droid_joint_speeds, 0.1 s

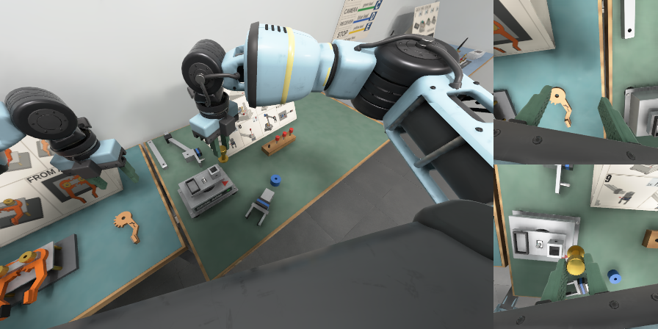R joints 126 15 -94 87 -82 89 -149, 517 -26 153, 0 -1 -100, 65 -76 0, 25. L joints 130 49 -106 104 96 -82 54, 507 258 111, -1 0 -100, 2 -100 0, 70. Torso joints 390. Base. Head -14 52. Camera 193 -18 484, 60 -15 -79, -24 -97 0

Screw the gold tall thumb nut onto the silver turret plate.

[0.03, -0.42, 0.07, -0.02, 0.00, 0.04, -0.52, 1.00, 0.00, 0.00, 0.00, 0.00, 0.00, 0.00, 0.00, 0.37, 0.000, 0.000, 0.000, 0.00, 0.00, 0.00]
